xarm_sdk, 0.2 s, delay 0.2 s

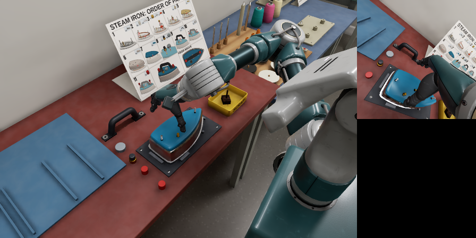R 447 -132 131, 2 3 -100, 99 -16 2, 96, tips 15 -16 121, 20 106 124, 4 110 124, -13 111 120, -27 106 101. Base. Camera 113 308 707, 38 -57 -72, -83 -56 0
arm.set_servo_cartesian([447.2, -131.7, 131.0, 178.9, -2.2, 80.6])
arm.set_gripper_position(850)
arm.move_thumb(15.1, -16.4, 121.0)
arm.move_index(20.5, 106.0, 124.0)
arm.move_middle(3.7, 110.5, 123.6)
arm.move_ring(-12.6, 110.9, 119.8)
arm.move_little(-27.5, 105.7, 101.3)
base.move(0.0, 0.0, 0.0)

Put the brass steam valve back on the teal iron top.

arm.set_servo_cartesian([480.1, -72.2, 121.2, 179.6, -0.6, 77.4])
arm.set_gripper_position(846)
arm.move_thumb(15.1, -16.8, 121.4)
arm.move_index(20.8, 109.7, 121.1)
arm.move_middle(3.7, 110.7, 123.6)
arm.move_ring(-12.6, 111.1, 119.7)
arm.move_little(-27.9, 106.8, 100.3)
